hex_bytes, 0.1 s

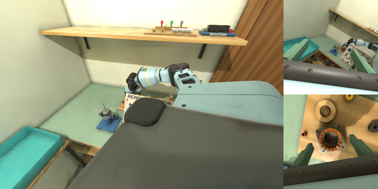R -73 554 648, -5 97 22, 97 0 25, 94. L -371 161 -279, -17 7 98, 96 -21 18, 110. Base. Head -61 39. Camera 631, 0 63 78, 100 0 0

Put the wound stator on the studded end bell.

7DE800883800800800258800800800800800800000800800800800800
